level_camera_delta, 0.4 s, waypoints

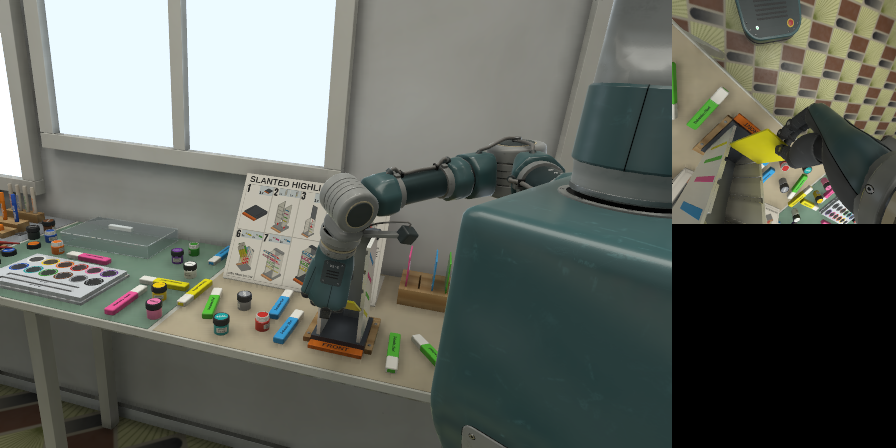R 24 382 716, -4 64 76, -15 75 -64, 0, tips 15 41 124, 24 53 126, 6 53 125, -10 43 56, -22 42 51. Base. Camera 542, 3 32 95, 100 -8 0

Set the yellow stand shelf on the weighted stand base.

R512533546500500500500t506544471i493473485m499478486r500499500l500500500 B500500500
